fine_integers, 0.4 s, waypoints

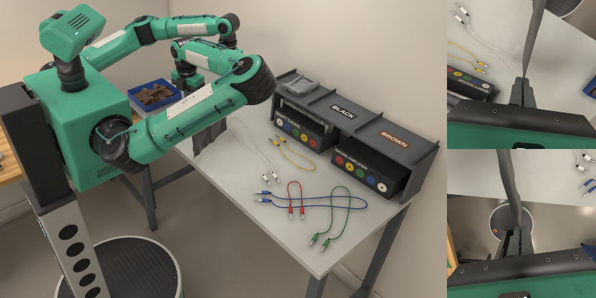R 402 -85 1140, 2 -1 -100, 27 -96 1, 2. L 627 -21 1136, -3 -5 -100, -28 96 -3, 2. Base. Camera -231 -1060 1891, 48 60 -64, 78 -63 0
40186,-8530,113999,31028,4206,278,177,62744,-2058,113602,4405,-30690,619,167,0,0,0

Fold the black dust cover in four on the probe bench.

39961,-9555,112780,31079,503,230,0,63602,-8695,112390,706,-31037,891,0,4,-4,0
